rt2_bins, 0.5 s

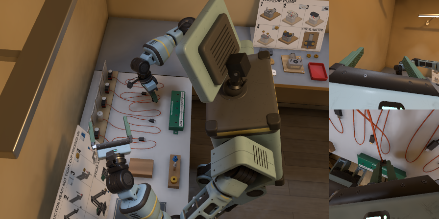R 374 -282 97, -35 16 -92, 49 -81 -33, 15. L 503 145 468, 31 -89 34, -94 -35 -6, 110. Base. Camera 291 833 1462, 2 -61 -79, -100 -7 3

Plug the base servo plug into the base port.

0 102 144 137 164 83 166 254 128 128 128 128 128 128 0 128 128 128
